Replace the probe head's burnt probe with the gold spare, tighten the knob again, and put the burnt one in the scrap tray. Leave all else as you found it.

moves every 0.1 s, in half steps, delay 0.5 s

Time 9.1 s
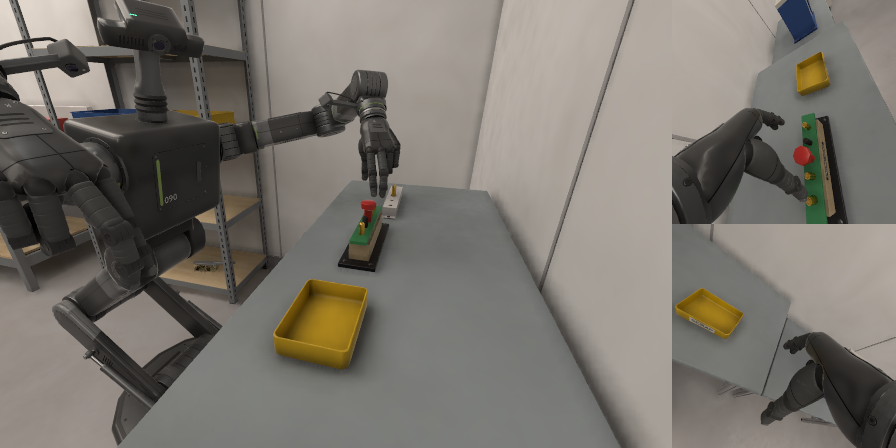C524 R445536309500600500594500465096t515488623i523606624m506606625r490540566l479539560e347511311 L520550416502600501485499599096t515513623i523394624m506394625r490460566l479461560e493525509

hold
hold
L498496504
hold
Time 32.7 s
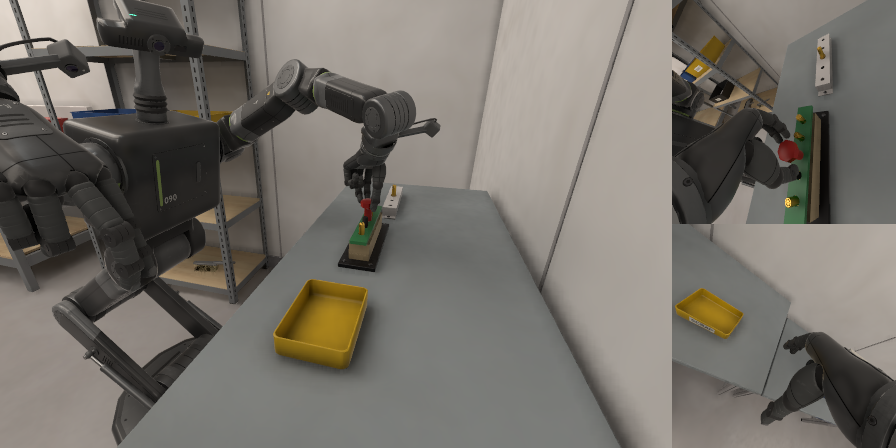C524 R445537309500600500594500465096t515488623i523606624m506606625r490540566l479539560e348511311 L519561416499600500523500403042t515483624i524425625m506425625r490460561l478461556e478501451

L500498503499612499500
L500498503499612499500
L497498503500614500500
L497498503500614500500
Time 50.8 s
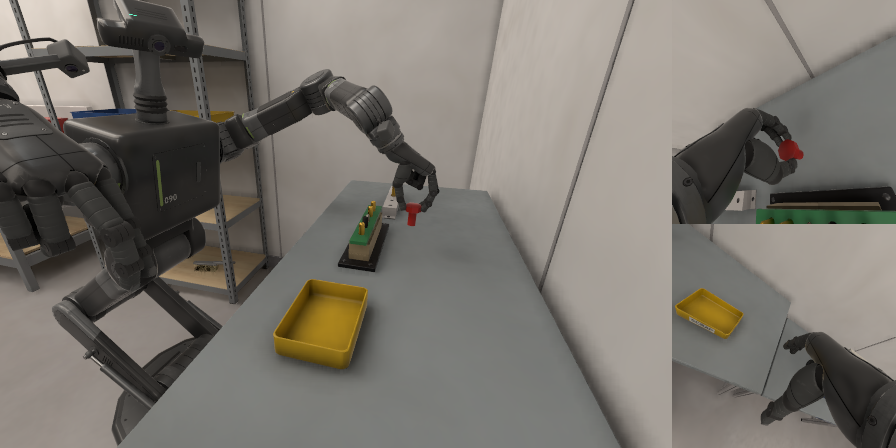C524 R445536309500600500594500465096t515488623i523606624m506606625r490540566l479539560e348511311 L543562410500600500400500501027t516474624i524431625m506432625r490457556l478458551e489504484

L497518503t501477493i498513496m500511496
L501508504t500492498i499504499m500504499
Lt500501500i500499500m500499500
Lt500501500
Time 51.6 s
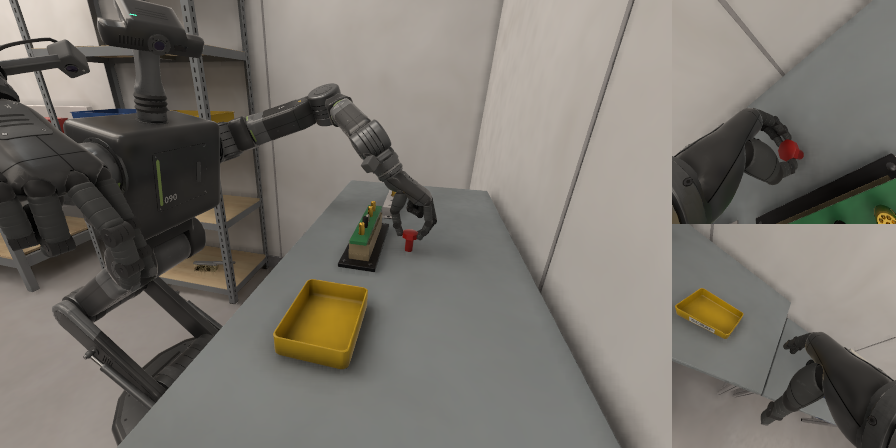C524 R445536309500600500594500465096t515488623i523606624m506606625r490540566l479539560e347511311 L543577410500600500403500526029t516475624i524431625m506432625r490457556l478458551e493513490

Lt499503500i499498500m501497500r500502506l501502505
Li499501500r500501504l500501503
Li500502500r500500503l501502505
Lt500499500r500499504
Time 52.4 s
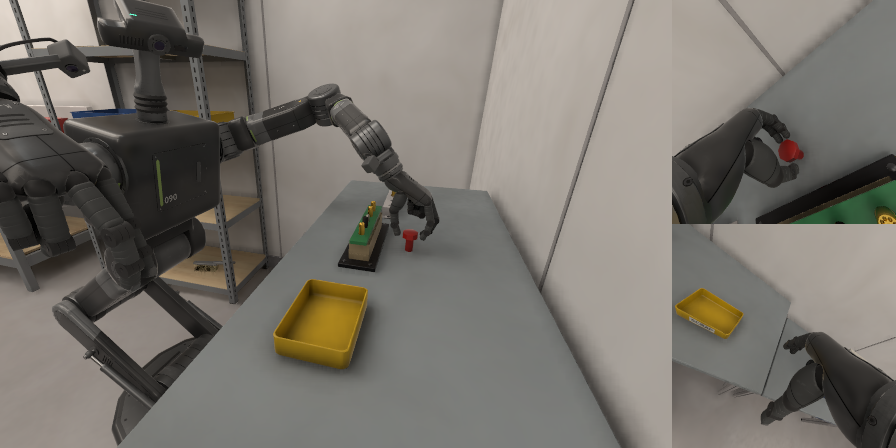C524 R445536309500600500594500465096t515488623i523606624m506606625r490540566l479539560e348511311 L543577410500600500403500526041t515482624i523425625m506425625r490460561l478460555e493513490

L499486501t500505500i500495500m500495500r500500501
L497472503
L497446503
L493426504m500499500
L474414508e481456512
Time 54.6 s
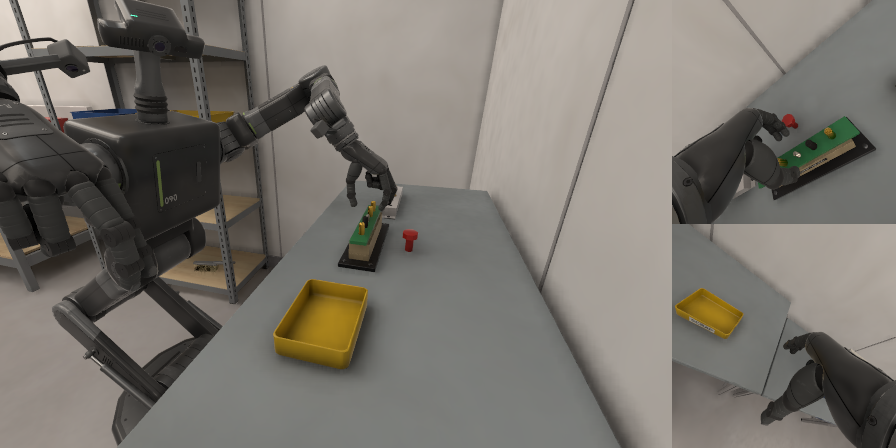C524 R445536309500600500594500465096t515488623i523606624m506606625r490540566l479539560e348511311 L519561416500600500403500526050t515486624i524421625m507420625r490460566l478461560e486501502

L499514501e502500493
hold
hold
Lt500497500i500503500m500503500
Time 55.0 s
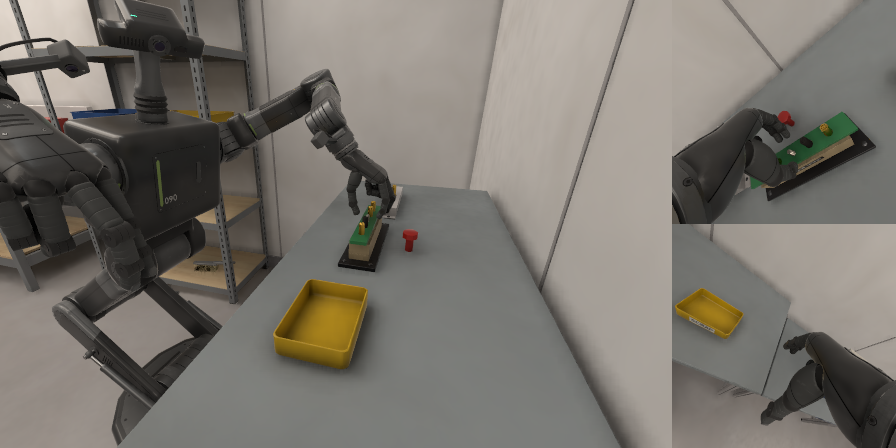C524 R445537309500600500594500465096t515488623i523606624m506606625r490540566l479539560e348511311 L519568416500600500403500526039t515478624i524425625m507424625r490460565l479461559e488504501

Lt500495500i500505500m500505500
Lt500495500i500505500
Lt500495500i500505500m500505500
Lt500496500i500502500m500505500
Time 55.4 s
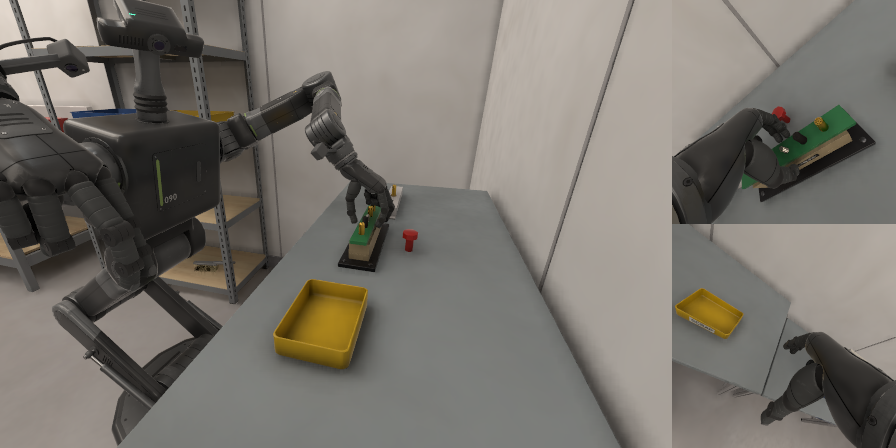C524 R445536309500600500594500465096t515488623i523606624m506606625r490540566l479539560e347511311 L518572416500600500403500526044t515483624i524424625m507424625r490460566l479461560e488505500

Lt500496500i499500500m499500500
Lt500494499i499504499m500503499r500500499l500500499
Lt501487497i499508498m500506498r500500497l500500497
Lt502481494i499511497m500510496l501500497
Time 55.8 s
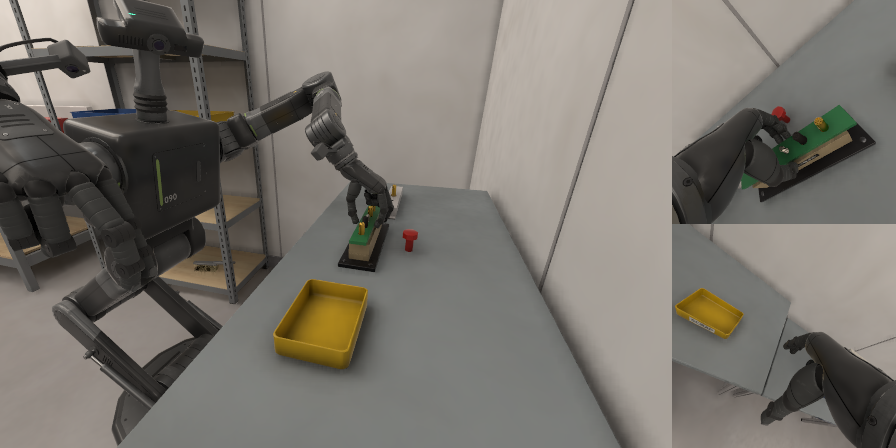C524 R445537309500600500594500465096t515488623i523606624m506606625r490540566l479539560e348511311 L519572416500600500403500526036t515479624i524428625m507428625r490460566l479461560e488505500

Lt501482495r500500497
Lt501481495i499512498m499511497r500500497l501499497
Li499511498
Lr500500497l500500498
Lr500499497l500500498
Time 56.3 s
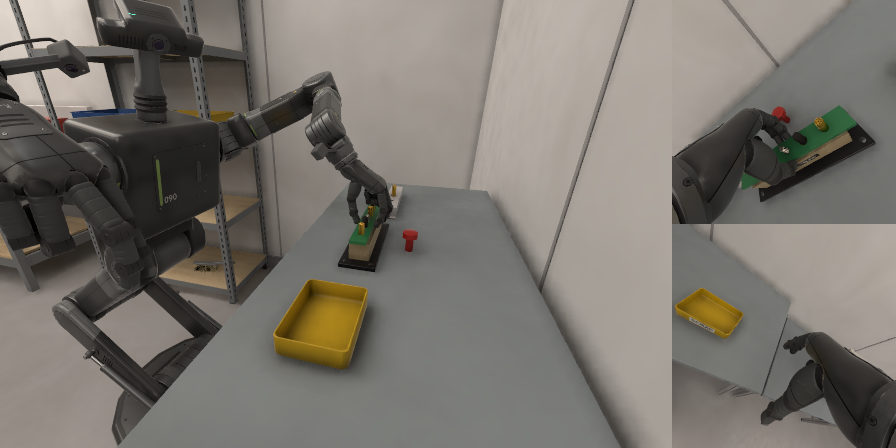C524 R445536309500600500594500465096t515488623i523606624m506606625r490540566l479539560e347511311 L519572416500600500403500526032t515476624i523429625m507429625r490460564l478461558e488505500

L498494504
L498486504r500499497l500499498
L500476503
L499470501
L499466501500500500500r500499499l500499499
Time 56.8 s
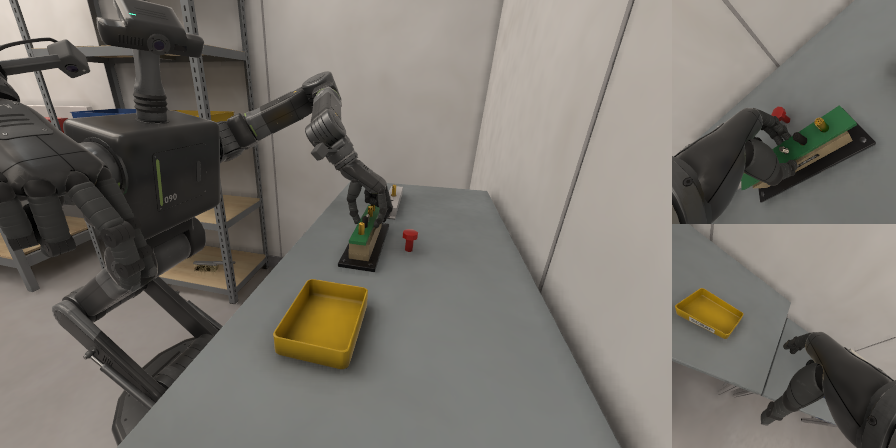C524 R445536309500600500594500465096t515488623i523606624m506606625r490540566l479539560e347511311 L519572416500600500403500526031t515476624i523430625m506430625r490460561l479460555e488505500

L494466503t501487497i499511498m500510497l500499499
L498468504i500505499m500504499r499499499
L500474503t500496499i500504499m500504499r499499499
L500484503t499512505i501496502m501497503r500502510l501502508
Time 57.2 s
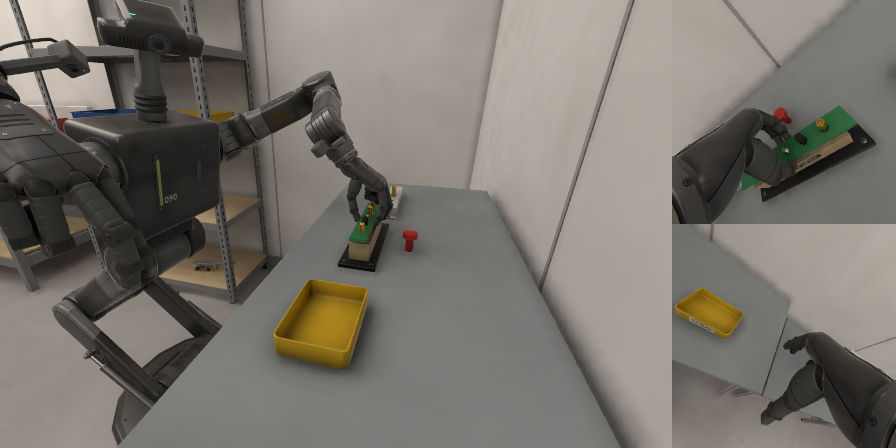C524 R445536309500600500594500465096t515488623i523606624m506606625r490540566l479539560e347511311 L519570416500600500403500526031t515476624i523430625m506430625r490459557l478460552e488504501

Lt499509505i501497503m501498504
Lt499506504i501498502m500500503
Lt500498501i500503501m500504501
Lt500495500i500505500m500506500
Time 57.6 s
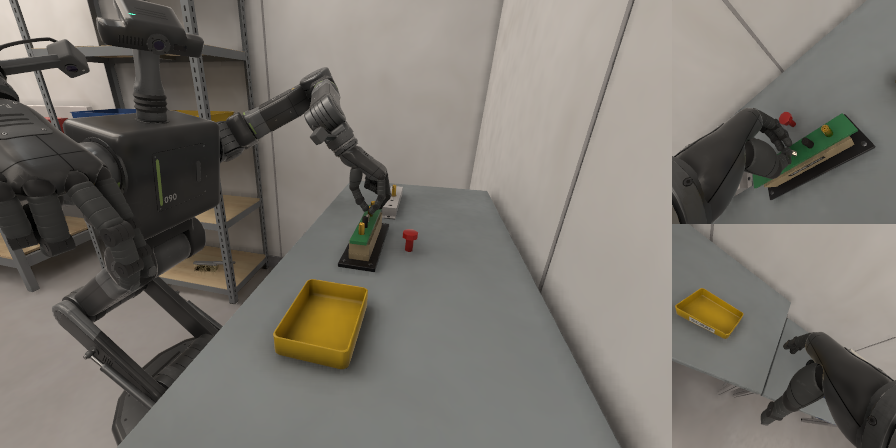C524 R445536309500600500594500465096t515488623i523606624m506606625r490540566l479539560e347511311 L518564416500600500403500526000t516456620i522442623m506441622r490458556l478458551e487502501

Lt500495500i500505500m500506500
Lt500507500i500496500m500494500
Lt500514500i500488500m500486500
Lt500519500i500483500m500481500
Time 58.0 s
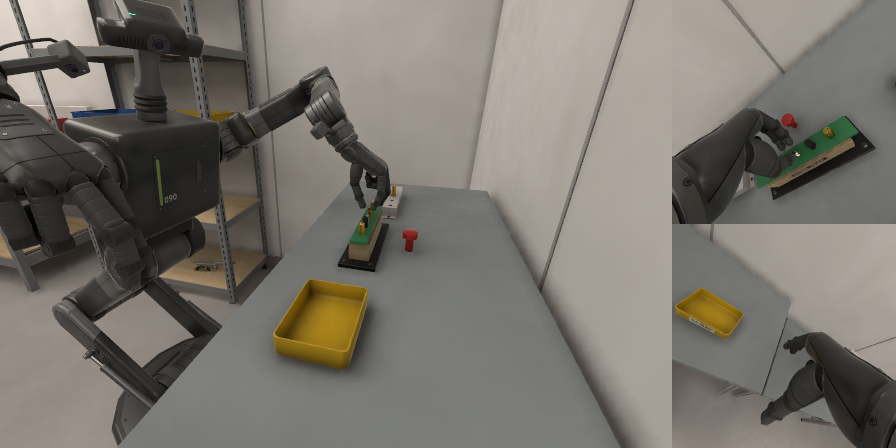C524 R445537309500600500594500465096t515488623i523606624m506606625r490540566l479539560e348511311 L519562416500600500403500526009t515464624i523440626m506440626r490460566l479461559e487501501

Lt500516500i500484500m500484500
hold
hold
hold
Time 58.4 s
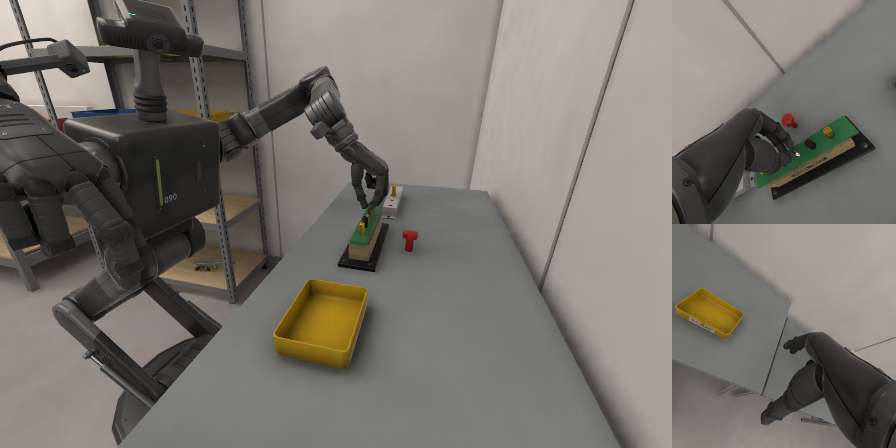C524 R445536309500600500594500465096t515488623i523606624m506606625r490540566l479539560e348511311 L519562416500600500403500526001t515461624i524444626m506445626r490460566l479461559e487501501

hold
hold
hold
L499502501
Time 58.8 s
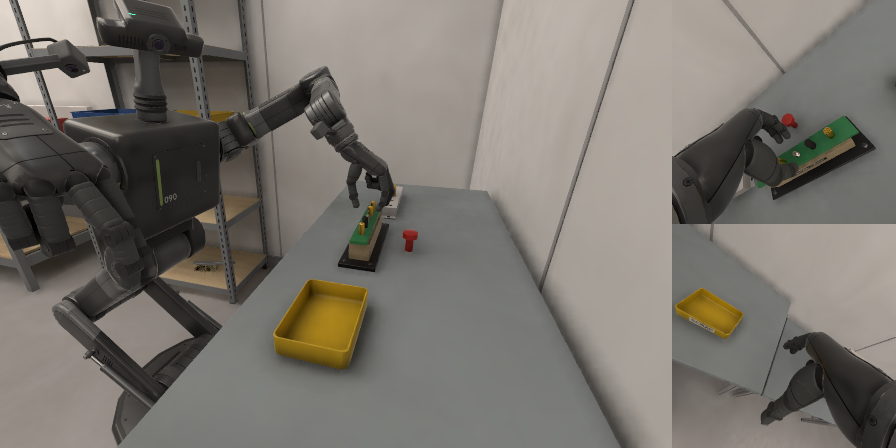C524 R445536309500600500594500465096t515488623i523606624m506606625r490540566l479539560e348511311 L519562416500600500403500526041t515481625i524425626m506425626r490460566l479461559e487501501

L499512501
L499524501
L500538503
L500544503
L499536501
L499522501
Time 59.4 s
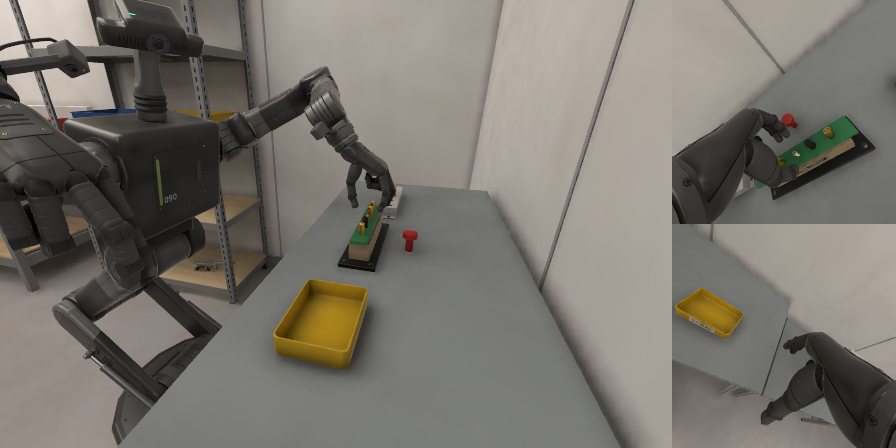C524 R445536309500600500594500465096t515488623i523606624m506606625r490540566l479539560e348511311 L519562416500600500403500526044t515482625i524423626m506423626r490460566l479461559e487501501

L497508503
L498502504
hold
Lt500493500i500506500m500506500
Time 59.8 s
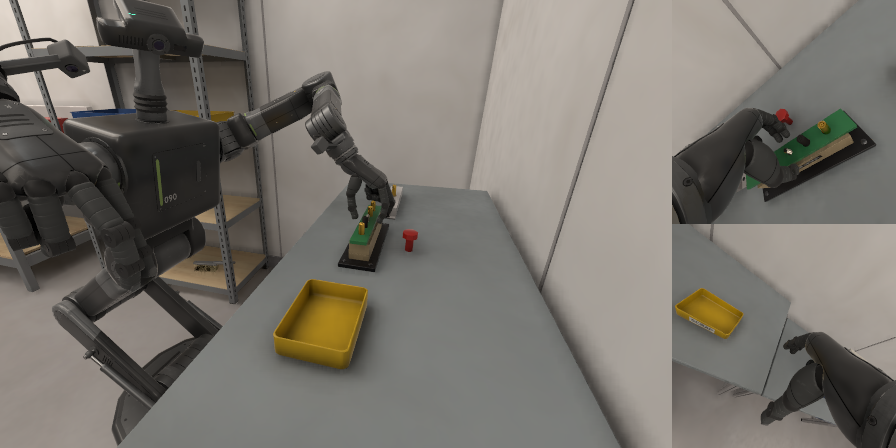C524 R445537309500600500594500465096t515488623i523606624m506606625r490540566l479539560e348511311 L519570416500600500403500526044t515482625i524423626m506423626r490460566l479461559e488505501

hold
Li500506500m500506500
Lt500499500i500506500m500506500
Lt500493499i500505499m500504499r500500499
Lt501483496i499508498m500508497r500500497l500500498
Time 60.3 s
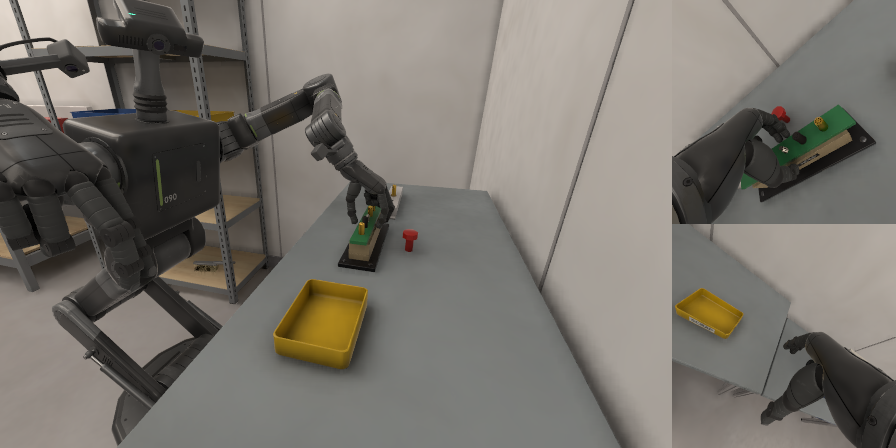C524 R445536309500600500594500465096t515488623i523606624m506606625r490540566l479539560e347511311 L519572416500600500403500526044t515482625i524423626m506423626r490460566l479461559e489506501

Lt502474492i499511497m499512495
Lr500500497l501500497
Lt502476493i498514497m499514495r500500497
Li498515496r500500497l501499498
Lr500500497l500500498
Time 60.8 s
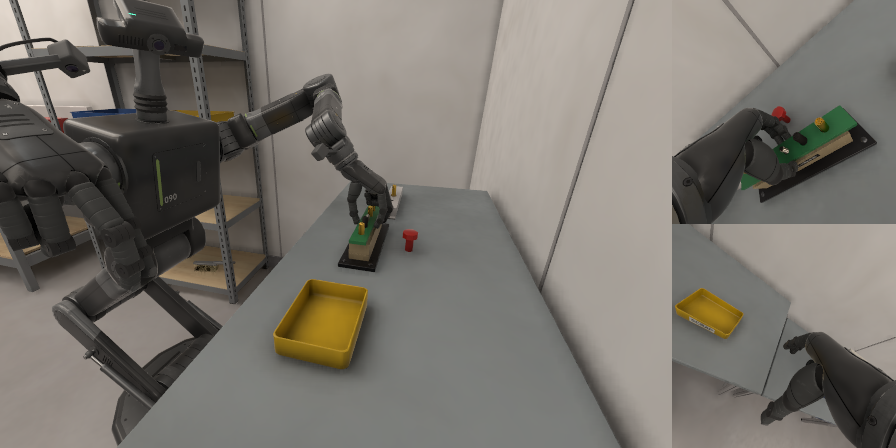C524 R445537309500600500594500465096t515488623i523606624m506606625r490540566l479539560e348511311 L519572416500600500403500526033t515478625i524430626m507429626r490460566l479461559e489506501

hold
Lr500499497l500500498
hold
L497490503
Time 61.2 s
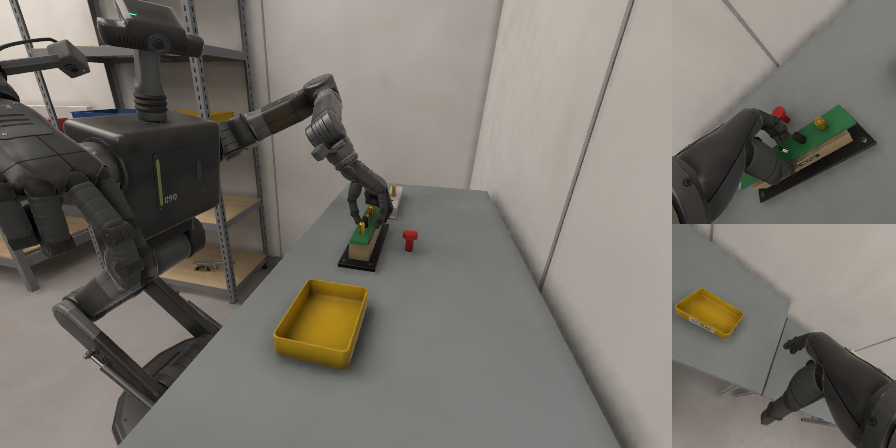C524 R445536309500600500594500465096t515488623i523606624m506606625r490540566l479539560e347511311 L519572416500600500403500526030t515474624i524429626m506429626r490460562l479460556e489506501

L497482503r499499498l500499498
L497472503e492482500
L500466503
L500464503r500498499l500499499
L500464503
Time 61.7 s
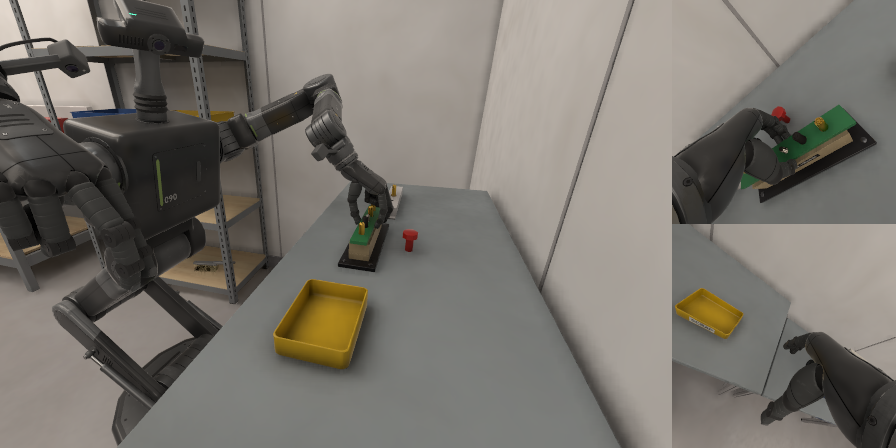C524 R445537309500600500594500465096t515488623i523606624m506606625r490540566l479539560e347511311 L519572416500600500403500526030t515475624i524429626m506429626r490459558l479460553e489506501

L500468503
L499472501
L499482501
hold
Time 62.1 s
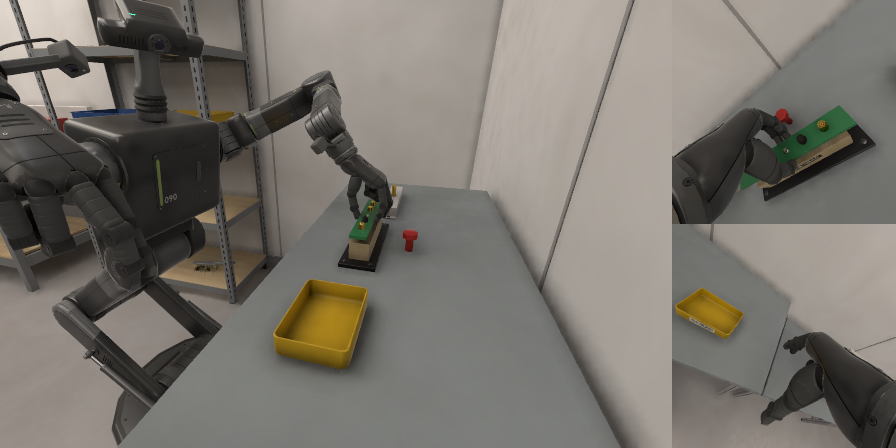C524 R445536309500600500594500465096t515488623i523606624m506606625r490540566l479539560e347511311 L519568416500600500403500526030t515475624i524430626m506430626r490459556l478459551e488504501

hold
hold
R507498513t500505501i500492501m500495500 L494498514
R515500524t500510501i500486501m500489500 L489496527
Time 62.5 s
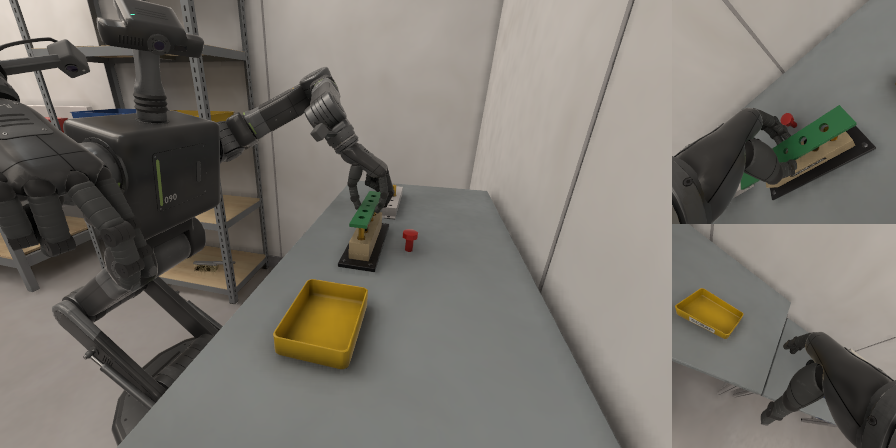C524 R445536309500600500594500465096t515488623i523606624m506606625r490540566l479539560e348511311 L519562416500600500403500526030t515475624i524430626m506430626r490457556l478458551e487502501

R530502549500498500500t500511501i501486501m500488500 L482496553501500499500
R544506569500496500500t500513500i501489500m500488500 L474496574
R556508585500494500500t500512500i500489500m500488500 L465496594503500500500e471502586
R563510592t500512500i500489500m500488500 L462496602e462504591
R564510594500496497500t500513500i500489500m500488500 L459496605
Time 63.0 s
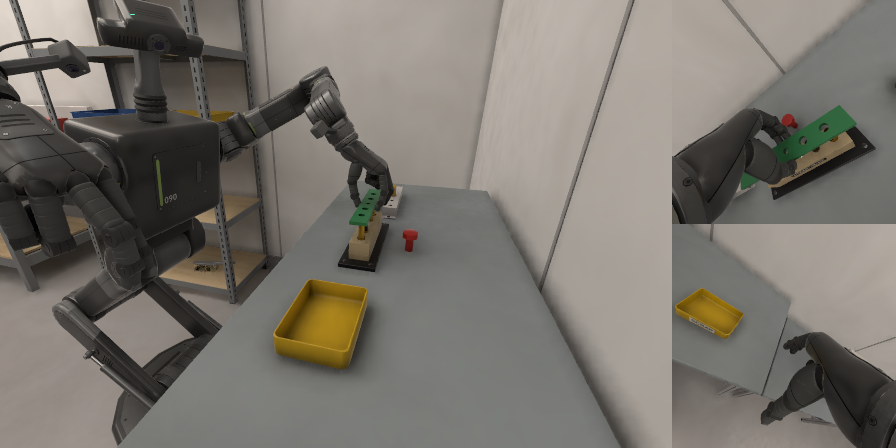C524 R446537309500600500594500465096t515489623i523603625m506605625r490540566l479539560e348511311 L518562416500600500403500526030t515475624i524430626m506430626r490457556l478458551e486501502

R564512594500494497500t500512500i500488500m501488500 L459504602504500502500
R564512594501494499500t500510500i500488500m501488500 L465530588
R564510594501494499500t500509500i500494500m500490500e587452536 L473558570
R567510594t500507500i500496500m500495500e594476521 L483582543
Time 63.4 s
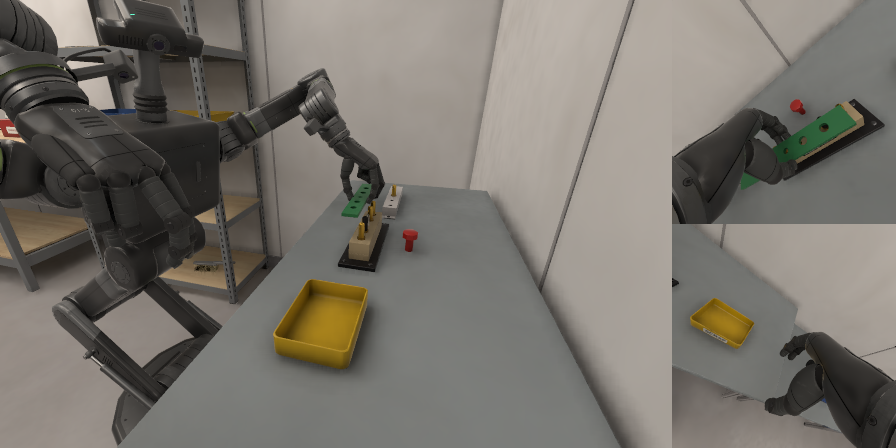C524 R454538321499600500594501467068t515505624i524586626m506589625r490540566l479539560e354499315 L514561429501600501403500526030t515475624i524430626m506430626r490457556l478458551e483502515

R566510592501496499500t500503500m500497500e600498510 L492586518
R559512585501496499500t500499500e596508508 L497572503
R552510575501496499500t500505499i500497499m500496499r500500499l500501499e585510511 L497550497
R537506556t500502500i500500499m500499500l500501500e563510509 L496530498
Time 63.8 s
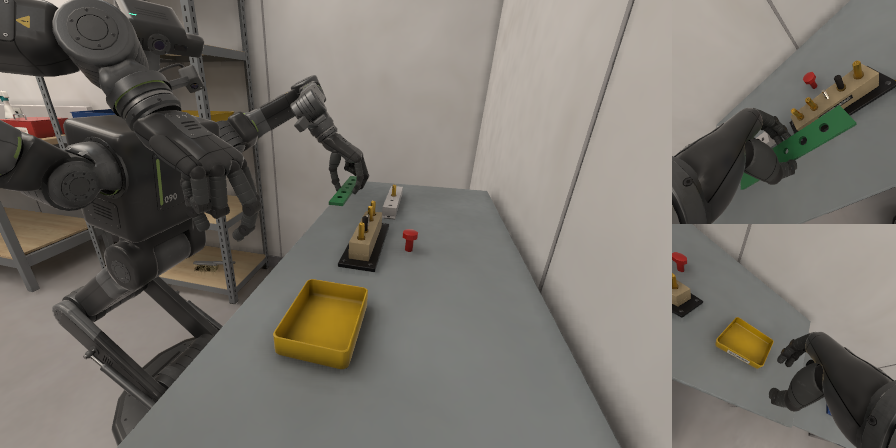C524 R467541339499600500595500470039t515519624i524571626m507574625r490540566l479539560e369485322 L506563449501600502403500526030t515475624i524430626m506430625r490457556l478458551e475507534

R523500536500498497500i500501500e541508505 L497518500t502481495i499510498m500510497
R508498517 L497508500t501494499i500504499m500503499
R501498504500498500500 Lt500501500i500499500m500499500
Lt500501500i500499500
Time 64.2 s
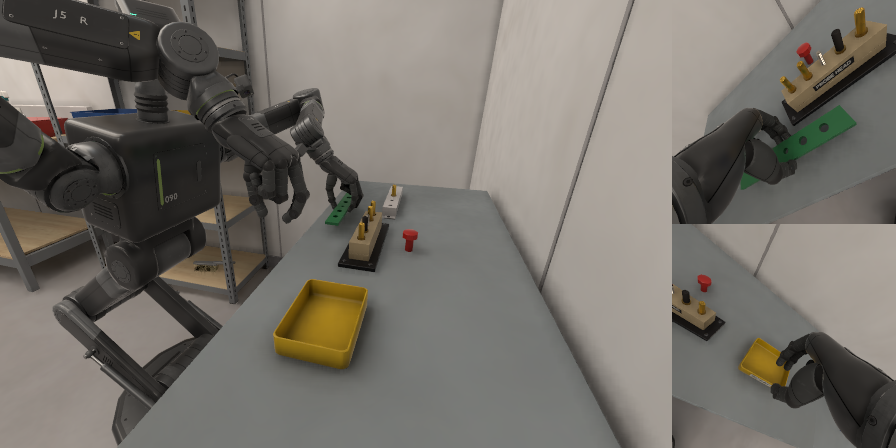C524 R480543357499600500596501473028t515524624i524567626m507568625r490540566l479539560e388482325 L505579455500600503403499526030t515475624i524430626m506430625r490457556l478458551e475516538

Lt500501500i500498500m500498500
R497498500 Lt500502500i500498500m500498500
Lt500506500i500494500m500495500r500501501l500501501
Lm500495500r500501502
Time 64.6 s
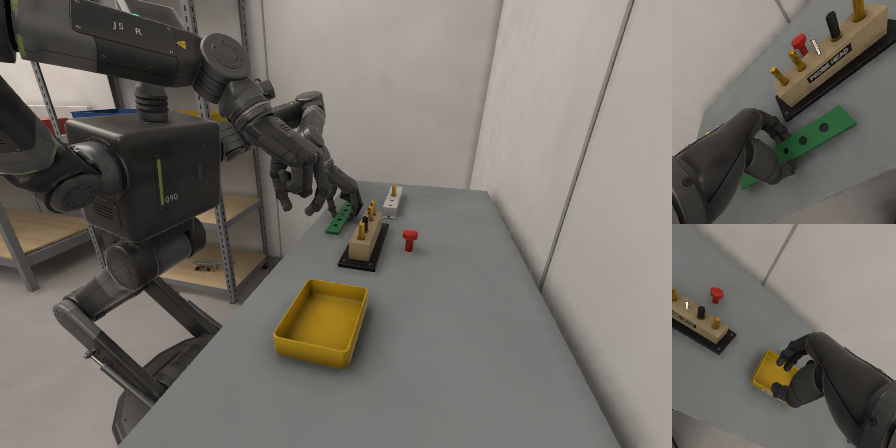C524 R486544366500600500597500474026t515526624i524567625m507567625r490540566l479540559e398483327 L505584455500600503403499526031t515476625i524430626m506430626r490457556l478458551e476517537

Lr500502506l501502505
Lr500501504l501501503
Ll501501506
Lr500502503
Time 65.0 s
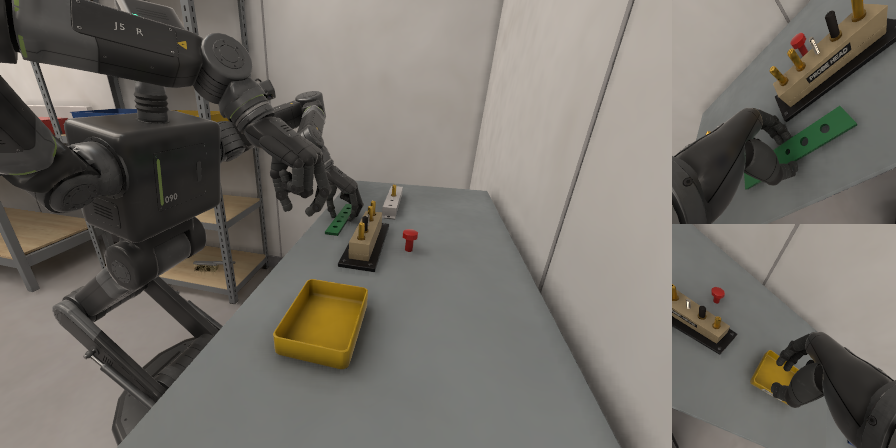C524 R486544366499600500597500475026t515526624i524568625m507567625r490540566l479540560e398483327 L504585455500600503403499526036t515478625i524428626m506427626r490457556l478458551e476517537

Lr500502503l500501504
Lr500501503l500500502
Lr500500502
hold
